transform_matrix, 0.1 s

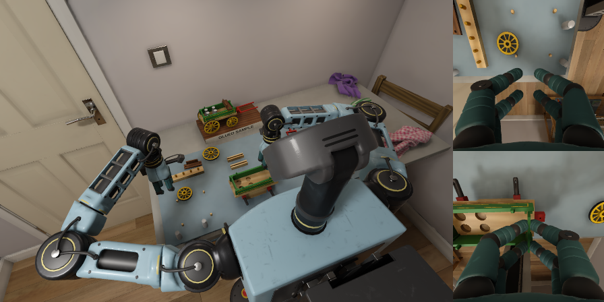R 375 -96 938, -9 -1 -100, -1 -100 1, 0, tips 19 -6 130, 19 7 130, -19 7 131, -19 -6 130. L 401 296 985, 0 0 -100, -100 2 0, 15, tips 19 15 131, 19 -16 131, -19 -16 131, -19 16 131. Base. Camera -100 190 1629, 66 -16 -74, -33 -94 -8
right matrix: 0.996 -0.009 -0.086 0.375 -0.010 -1.000 -0.014 -0.096 -0.086 0.015 -0.996 0.938; gripper: 0.000; thumb: 0.019 -0.006 0.130; index: 0.019 0.007 0.130; middle: -0.019 0.007 0.131; ring: -0.019 -0.006 0.130
left matrix: -0.023 -1.000 -0.001 0.401 -1.000 0.023 0.000 0.296 0.000 0.001 -1.000 0.985; gripper: 0.015; thumb: 0.019 0.015 0.131; index: 0.019 -0.016 0.131; middle: -0.019 -0.016 0.131; ring: -0.019 0.016 0.131
base: 0.000 0.000 0.000

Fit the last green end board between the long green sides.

right matrix: 0.998 -0.010 -0.069 0.374 -0.011 -1.000 -0.014 -0.095 -0.069 0.015 -0.998 0.935; thumb: 0.019 0.022 0.112; index: 0.019 -0.034 0.092; middle: -0.019 -0.035 0.090; ring: -0.019 0.035 0.093
left matrix: -0.023 -1.000 -0.001 0.402 -1.000 0.023 0.000 0.297 0.000 0.001 -1.000 0.985; thumb: 0.019 0.016 0.131
